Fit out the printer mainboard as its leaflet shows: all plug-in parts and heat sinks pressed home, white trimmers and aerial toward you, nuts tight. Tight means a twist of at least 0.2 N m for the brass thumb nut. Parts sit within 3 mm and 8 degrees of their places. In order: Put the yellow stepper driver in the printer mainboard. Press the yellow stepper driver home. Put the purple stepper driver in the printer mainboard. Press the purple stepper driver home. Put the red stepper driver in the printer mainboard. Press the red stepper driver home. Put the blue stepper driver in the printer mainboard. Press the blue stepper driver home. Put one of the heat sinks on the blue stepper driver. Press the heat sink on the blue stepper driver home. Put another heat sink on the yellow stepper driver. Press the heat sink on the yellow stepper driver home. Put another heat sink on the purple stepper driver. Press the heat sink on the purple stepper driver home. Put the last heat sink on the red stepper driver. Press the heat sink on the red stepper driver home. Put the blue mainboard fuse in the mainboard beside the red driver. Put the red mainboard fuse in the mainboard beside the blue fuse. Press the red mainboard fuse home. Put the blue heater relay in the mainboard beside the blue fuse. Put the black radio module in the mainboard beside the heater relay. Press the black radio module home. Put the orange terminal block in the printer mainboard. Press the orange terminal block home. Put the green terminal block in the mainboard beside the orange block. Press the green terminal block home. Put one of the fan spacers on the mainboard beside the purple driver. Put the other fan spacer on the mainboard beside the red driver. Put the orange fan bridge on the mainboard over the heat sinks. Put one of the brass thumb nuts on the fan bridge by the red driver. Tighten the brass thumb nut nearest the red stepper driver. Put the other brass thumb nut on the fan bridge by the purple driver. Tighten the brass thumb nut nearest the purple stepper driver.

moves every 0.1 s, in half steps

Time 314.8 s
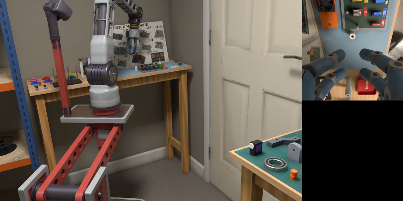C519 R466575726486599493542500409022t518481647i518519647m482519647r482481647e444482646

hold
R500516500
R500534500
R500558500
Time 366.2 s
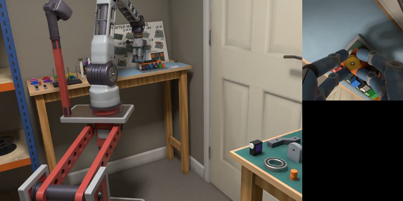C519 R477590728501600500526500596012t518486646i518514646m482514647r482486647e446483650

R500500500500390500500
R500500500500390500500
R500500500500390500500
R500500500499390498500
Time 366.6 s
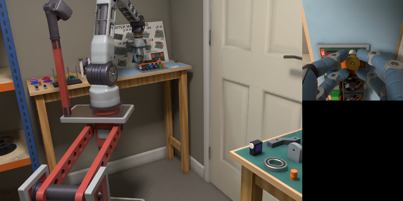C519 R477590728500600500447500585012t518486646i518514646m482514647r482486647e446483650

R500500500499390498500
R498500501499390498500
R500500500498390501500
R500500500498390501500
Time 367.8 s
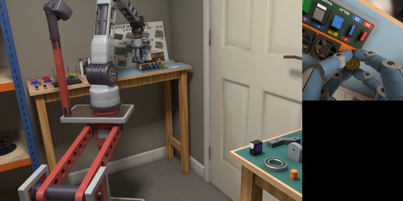C519 R477591728500600500440500420000t518494647i518509647m482507647r482492647e446483651

R500502500500546500500t500501499m500499499r500502499
R500502500500588500500t500504498i500495498m500493497r500506497
R500502500500606500500t500508496i500491495m500488495r500511495
R500502500500610500500t500510495i500488494m500485493r500513493
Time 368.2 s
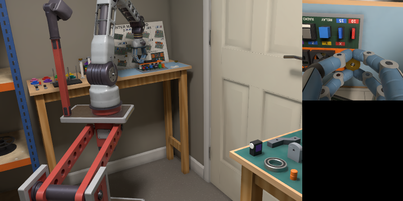C519 R477591728500600499408500462000t518494647i518506646m482506647r482494646e446483651

R500500500500610500500t500510495
R500500500502610499500r500513494
R500500500502610499500
R500500500501610502500
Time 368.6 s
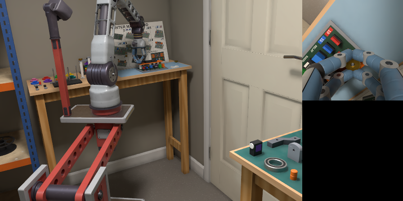C519 R477591728501600500409501542000t519495646i518506646m482506647r482495646e446483651

R500500500501610502500
R500500500500610500500
R500500500500610500500
R500500500501612502500
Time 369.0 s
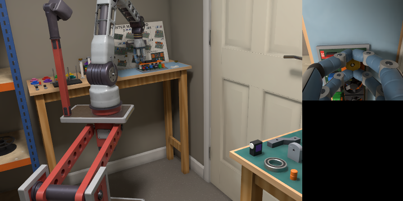C519 R477591728501600500469501595000t519495646i518506646m482506647r482495646e446483651

R500498500501612502500
R500500500500610500500
R500500500500610500500
R500500500500610500500
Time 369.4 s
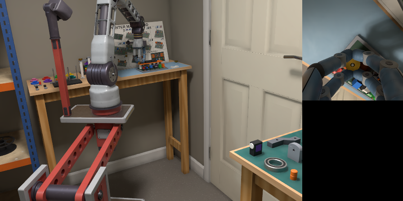C519 R477591728500600500549500587000t519495646i518506646m482506647r482495646e446483651

R500500500500610500500
R500500500502610499500r500510495
R500498500502610499500
R500498500500610500500
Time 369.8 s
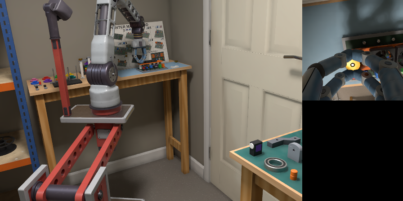C519 R477591728501600500597499523000t519496646i518504645m482505646r482497645e446483650

R500500500501610502500
R500500500501612502500
R500500500500612500500
R500500500500610500500
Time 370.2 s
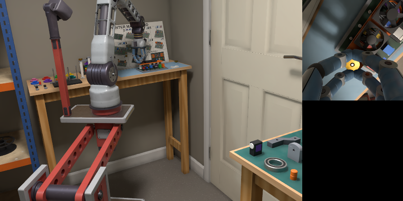C519 R477591728500600500582500443000t519496646i518504645m482506646r482497645e446483651

R500500500500610500500
R500500500500612500500
R499502503500612500500
R500502500500602500500
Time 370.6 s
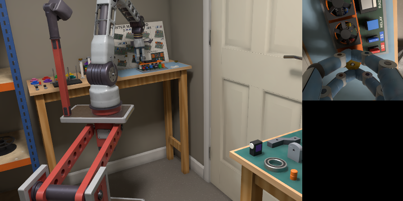C519 R477591728500600500514500401000t519494646i518502644m482507647r482500644e446483651

R500502500500564500500
R500502500500524500500
hold
hold
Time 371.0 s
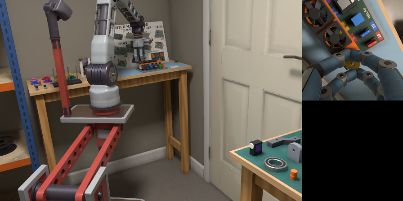C519 R477591728500600500486500401000t519492647i518502644m482509648r482501643e446483650

R500494500i500494497r500506497
R500486500500492500500t500505497i500500499m500490495r500499500
R500488500500454500500t500492499i500511501m500504497r500486502
R500496500500414500500t500483500i500519503m500514499r500478503
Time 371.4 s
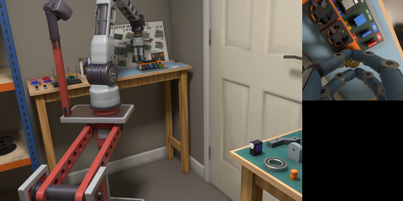C519 R477589728500600500500500400000t519492646i518506644m482509647r482495644e445483650

R500500500500394500500t500484501i500518503m500516500r500480502
R500500500500390500500
R500500500500390500500i500505500
R500500500499392498500
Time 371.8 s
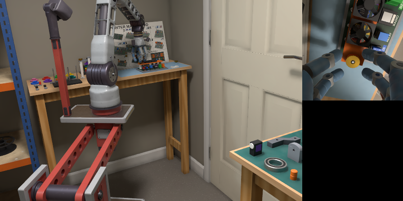C519 R477589728500600500572500431032t519476647i518523647m482524647r482476646e446483650

R502500499499392498500
R501500497500398500500
R499500491500434500500
R498502482500474500500
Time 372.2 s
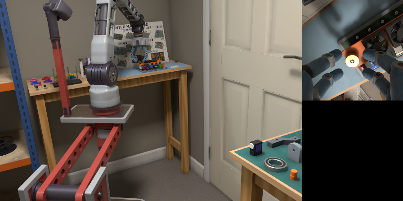C519 R477589727501600500600499492033t519476647i518524647m482524647r482475647e445483649

R498502478
R499502479501498502500
R499502487
hold
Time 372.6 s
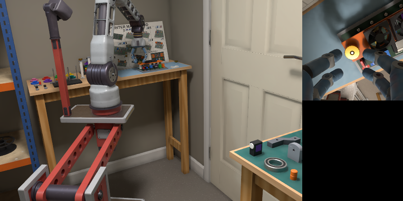C519 R477589723500600500600500495033t519476647i518524647m482524647r482475647e445482646

hold
hold
R498506501
R499510503
R501510502
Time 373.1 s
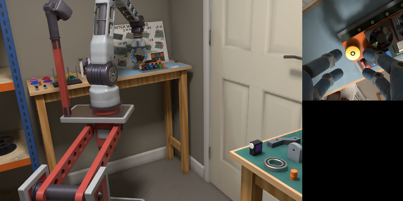C519 R477590723500600500600500495033t519476647i518524647m482524647r482475647e445482646

R500508500
R500504500
hold
Rt500503499i500498500m500498500r500502500
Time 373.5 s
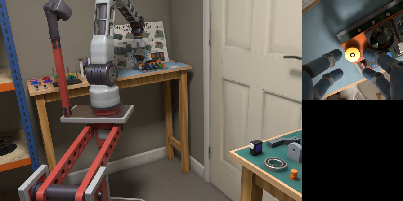C519 R477591723500600500600500495032t519476647i518524647m482524647r482475647e445482647

Rt500506499i500495500m500495500r500505500
Rt500506500
Rt500505500i500495500m500495500r500505500
Rt500499500i500495500m500495500r500505500
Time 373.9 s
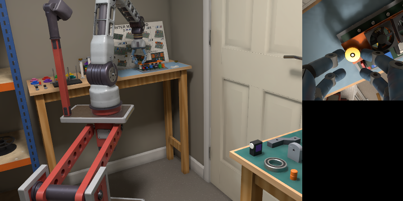C519 R477591723500600500600500495023t519481647i518520647m482519647r482481647e445482647

Rt500499500i500499500m500495500r500505500
Rm500495500r500505500
Ri500500499m500495500r500505500
Rm500495500r500505500
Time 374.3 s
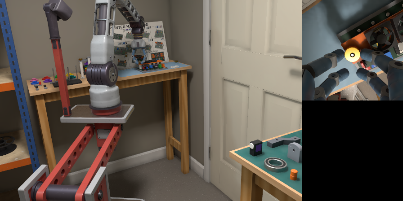C519 R477591723500600500600500495024t519480647i518520647m482513647r482487647e445482647

Rm500495500r500505500
Rm500495500r500505500
Rm500495500r500505500
Rm500495500r500505500
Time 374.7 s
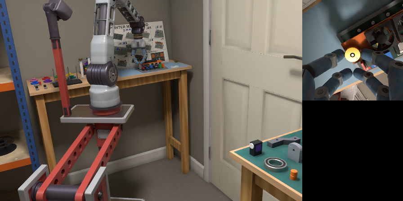C519 R477591723500600500600500495025t519480647i518520646m482507647r482492647e445482647

Rt500506498i500493498m500493497r500507497
Rt500518493i500476490m500478487r500522487
Rt500527486i500463480m500466475r500534475
Rt500529484i500460476m500463472r500536472
Ri500460476r500536473
R500500500500502500500t500528485
R498500501500516500500
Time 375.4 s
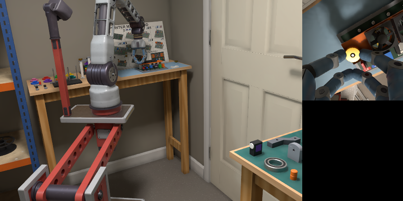C519 R477591723500600500600500493019t519483646i518518646m482505645r482495645e445482647

R496498500500530500500
R496498500500536500500
R494500501500538500500
R495500503500538500500
